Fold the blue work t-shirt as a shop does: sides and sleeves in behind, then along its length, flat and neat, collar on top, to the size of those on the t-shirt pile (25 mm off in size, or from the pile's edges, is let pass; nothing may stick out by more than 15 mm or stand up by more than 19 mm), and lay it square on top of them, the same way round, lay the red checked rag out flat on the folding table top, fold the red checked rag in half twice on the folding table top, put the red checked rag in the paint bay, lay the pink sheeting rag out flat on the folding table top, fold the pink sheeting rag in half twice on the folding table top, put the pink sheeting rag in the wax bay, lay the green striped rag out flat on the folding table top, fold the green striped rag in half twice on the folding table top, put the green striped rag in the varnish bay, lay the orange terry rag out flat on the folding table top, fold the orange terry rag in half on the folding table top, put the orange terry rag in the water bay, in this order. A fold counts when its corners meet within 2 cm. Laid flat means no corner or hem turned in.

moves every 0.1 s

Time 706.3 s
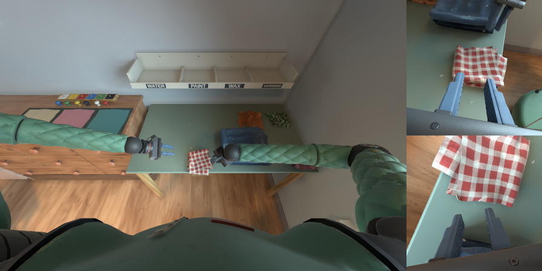C552 R520691353469590530440457567031e655609309 L456664355579558519510518402030e324553306 E500552

R507505485506492504496 L487479522493505495500e516462525
R507504486506492504500 L488479520493505496500e512469518
R506504488506493504500 L489481517493504496500e509481512
R503504491504496503500 L492488511496503497500e506492508
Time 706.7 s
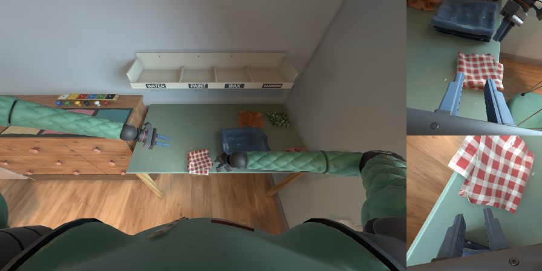C552 R522694347461585534436448556027e660608302 L450656364584554508505508400030e327538311 E500552

L497495504e504498506
Le504500506
hold
R501499499
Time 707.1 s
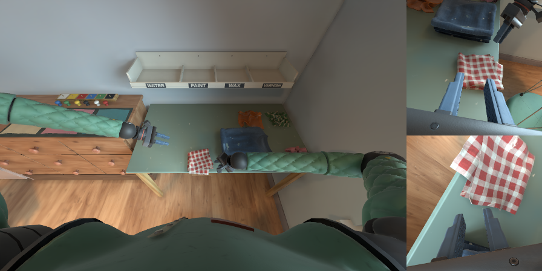C552 R522694347460585535436447556027e661608301 L450655364584553507504508400030e328537311 E500552

hold
hold
R500499499
R498502502498499498500
R496505505495499495500
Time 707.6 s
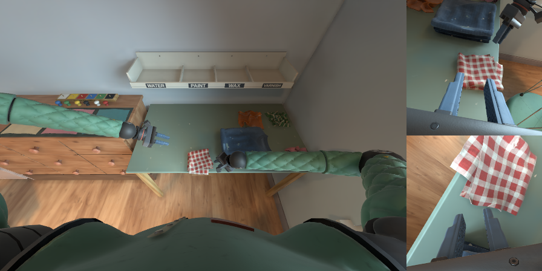C552 R521694348462587532434450556027e660608302 L450655365584553507504508400030e328537312 E500552

R493508507493499491500
R491510507491498489500
R492510507491498488500
R494510505491499488500e471497534
